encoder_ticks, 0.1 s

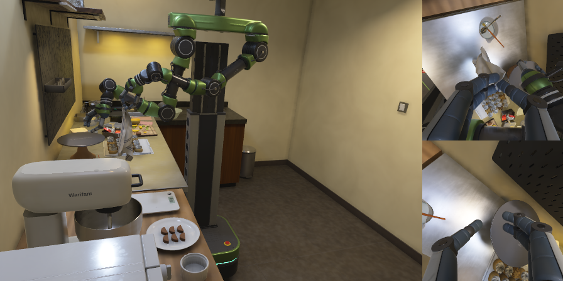R joints 86 8 113 27 -110 55, 155 -722 1140, -3 -60 -80, -73 -54 43, 34, tips 0 -26 145, 12 25 147, -12 25 147. L joints -72 51 59 36 -64 138, 235 -533 1262, -8 -30 -95, -36 -88 31, 0, tips 0 15 144, 12 3 145, -12 2 146. Torso joints 830. Camera 1767 -591 1606, -90 30 -31, 30 95 7
3024,2142,3332,2360,801,2669,34,0,-26,145,12,25,147,-12,25,147,1225,2632,2723,2453,1325,3615,0,0,15,144,12,3,145,-12,2,146,830

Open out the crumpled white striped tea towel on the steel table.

3024,2142,3332,2360,801,2669,35,0,-26,145,12,25,146,-12,25,146,1225,2632,2723,2454,1325,3615,0,0,0,137,12,14,138,-12,15,139,830
